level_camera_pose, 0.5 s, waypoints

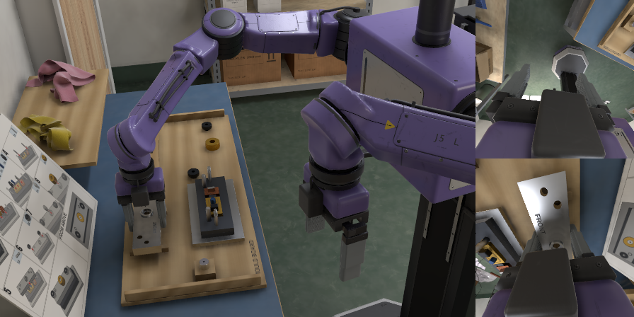R -233 791 921, 1 100 0, -99 1 -13, 56. L 105 568 594, 0 100 0, -35 0 94, 94. Base. Camera 837, -3 57 82, 100 5 0
R442698480501600500401501487056 L526642398500600500465500594094 B500500500

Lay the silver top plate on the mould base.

R444691481500600500401500487046 L527642398500600500465500594094
